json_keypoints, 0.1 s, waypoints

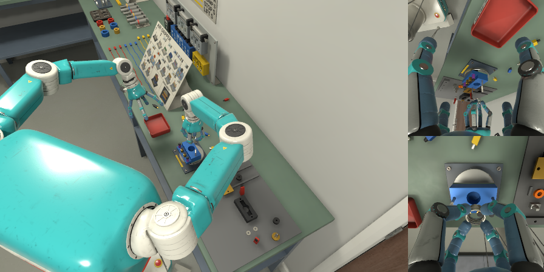R 528 -107 139, 0 0 -100, -100 -9 0, 23, tips 0 -19 122, 18 0 122, 0 18 122, -19 0 122. L 567 137 168, -8 -44 -90, 81 49 -32, 126, tips 0 73 123, 73 0 123, 0 -73 123, -73 0 123. Base. Camera -145 -409 1057, 59 22 -77, 39 -92 3
{"right": {"points": [527.6, -106.5, 259.5, 549.2, -104.6, 139.5, 506.0, -108.6, 139.5], "thumb": [0.0, -18.7, 122.1], "index": [17.9, 0.0, 121.9], "middle": [0.0, 18.1, 122.0], "ring": [-19.0, 0.0, 122.0]}, "left": {"points": [577.4, 189.6, 275.4, 626.6, 173.3, 144.8, 508.2, 101.2, 190.9], "thumb": [0.0, 72.7, 123.1], "index": [72.8, 0.0, 123.1], "middle": [0.0, -72.8, 123.1], "ring": [-72.8, 0.0, 123.1]}, "base": [0.0, 0.0, 0.000]}

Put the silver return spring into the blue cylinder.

{"right": {"points": [531.1, -103.2, 213.5, 545.5, -103.8, 93.5, 517.0, -106.4, 93.5], "thumb": [0.0, -11.6, 118.8], "index": [7.4, 0.0, 117.0], "middle": [0.0, 7.6, 116.9], "ring": [-9.2, 0.0, 118.0]}, "left": {"points": [577.3, 188.2, 275.3, 626.6, 172.2, 144.8, 507.7, 100.6, 190.4]}, "base": [-0.7, -0.1, 0.001]}
